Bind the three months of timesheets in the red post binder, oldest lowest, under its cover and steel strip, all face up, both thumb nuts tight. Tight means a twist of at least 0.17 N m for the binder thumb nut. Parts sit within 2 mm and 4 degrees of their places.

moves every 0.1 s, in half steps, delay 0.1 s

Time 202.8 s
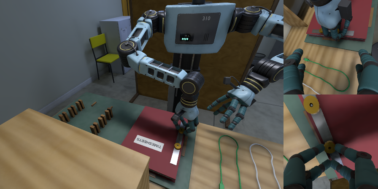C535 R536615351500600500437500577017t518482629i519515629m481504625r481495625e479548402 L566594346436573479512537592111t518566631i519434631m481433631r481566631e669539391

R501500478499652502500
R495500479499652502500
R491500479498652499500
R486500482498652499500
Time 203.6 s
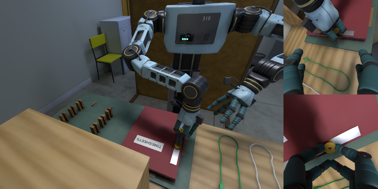C535 R535615344500600500584500555017t518482629i519515629m481504625r481495625e484553402 L566594346436573479512537592111t518566631i519434631m481433631r481566631e669539391

R473500500500644500500
R480500503500604500500
R488500503500552500500t500520492i500470482m500482489r500519488
R499500504500476500500t500507498i500489496m500493497r500507497
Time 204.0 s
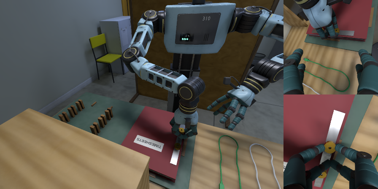C535 R532615343500600500598500480017t518482629i519515629m481504625r481495625e483555403 L566594346436573479512537592111t518566631i519434631m481433631r481566631e669539391

R508498503500414500500t500499500i500501500m500501500r500499500
R514498505500370500500t500497500i500502500m500502500r500498500
R519498508499350502500
R518498513499344502500
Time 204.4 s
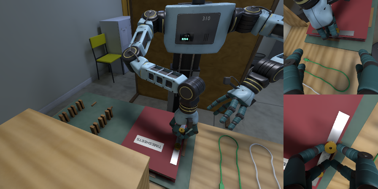C535 R533615344500600500600500509022t518481629i519519630m481507626r481492626e483554403 L566594346436573479512537592111t518566631i519434631m481433631r481566631e669539391

R517498517499342502500t500501500
R515498520500344500500t500502500i500498499
R510498524502344501500
R504498525502344501500i500497499
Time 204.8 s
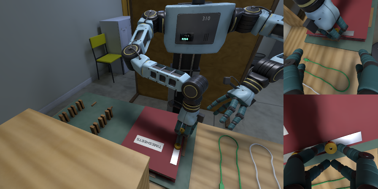C535 R536615346500600499557501582023t518480629i519520630m481507625r481492626e483551401 L566594346436573479512537592111t518566631i519434631m481433631r481566631e669539391

R500498527500342500500
R496500526500342500500
R490500525500344500500t500501500
R486500522502344501500
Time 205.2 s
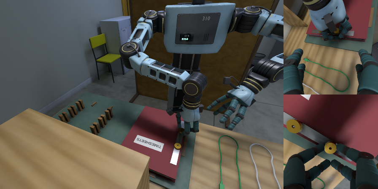C535 R536614349500600499474501597022t518480630i519519629m481507625r481492626e480549401 L565594346436573479512537592111t518566631i519434631m481433631r481566631e669539391

R480498520502344501500
R477498515502344501500t500502500
R475498511500344500500t500502499
R475498504500344500500t500503499
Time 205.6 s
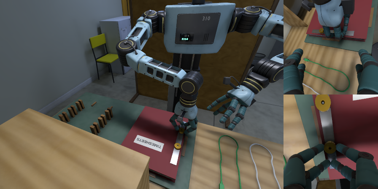C535 R534615352500600500409500542022t518480630i519518629m481507625r481492626e477546402 L566594346436573479512537592111t518566631i519434631m481433631r481566631e669539391

R474498501500342500500i500498500
R475498494502342501500
R478498489502342501500
R482500484502344501500t500503499
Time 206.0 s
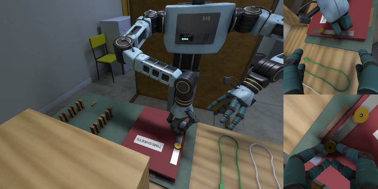C535 R530614352500600499409500458022t518480630i519518630m481507625r481492626e474543402 L566594346436573479512537592111t518566631i519434631m481433631r481566631e669539391

R484500481500344500500i500498499
R491500479500344500500
R494498478500352500500
R496498485500392500500i500497499
